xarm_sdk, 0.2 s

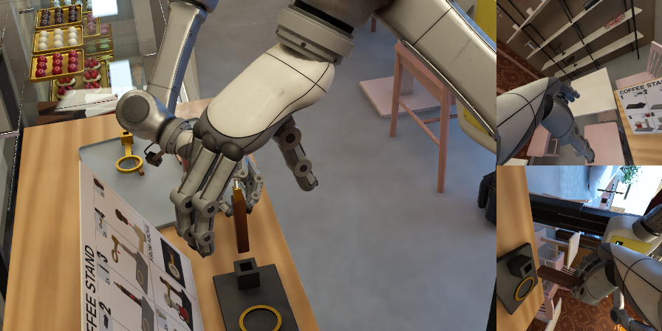R 471 -260 178, 24 86 -45, -96 27 1, 15, tips 16 35 134, 25 66 135, 7 65 135, -11 47 60. L 664 93 505, 0 0 -100, -100 0 0, 104, tips 9 10 133, 25 -112 135, 7 -113 135, -11 -113 131. Base. Camera 921 519 899, -42 -69 -58, -83 56 -7
right.set_servo_cartesian([471.2, -260.4, 177.7, 178.8, 63.0, -106.9])
right.set_gripper_position(121)
right.move_thumb(16.0, 34.9, 133.7)
right.move_index(25.2, 66.2, 134.9)
right.move_middle(7.0, 65.4, 135.0)
right.move_ring(-10.7, 46.7, 60.4)
left.set_servo_cartesian([663.5, 93.3, 505.5, 179.9, 0.1, -90.0])
left.set_gripper_position(850)
left.move_thumb(8.8, 9.9, 133.1)
left.move_index(24.9, -112.5, 134.8)
left.move_middle(6.5, -112.5, 135.3)
left.move_ring(-11.3, -113.2, 131.3)
base.move(0.0, 0.0, 0.0)

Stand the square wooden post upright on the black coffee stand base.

right.set_servo_cartesian([470.8, -256.7, 154.9, 179.7, 64.1, -106.6])
right.set_gripper_position(2)
right.move_thumb(17.0, 54.6, 126.8)
right.move_index(23.8, 57.1, 131.9)
right.move_middle(6.4, 56.3, 131.0)
right.move_ring(-10.7, 46.8, 60.4)
left.set_servo_cartesian([663.4, 93.3, 505.5, 179.9, 0.1, -90.0])
base.move(-0.1, 0.0, 0.0)
